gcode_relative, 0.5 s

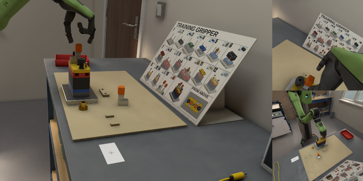R 586 -191 200, 3 10 -99, 96 -28 0, 28, tips 15 17 124, 15 76 126, 6 44 74, -10 40 66. Base. Camera 248 -919 340, 59 73 -36, 80 -60 9

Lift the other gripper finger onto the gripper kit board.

G91 G1 X-2.1 Y3.5 Z-21.8 A0.4 B-0.2 C0.4 S28.4
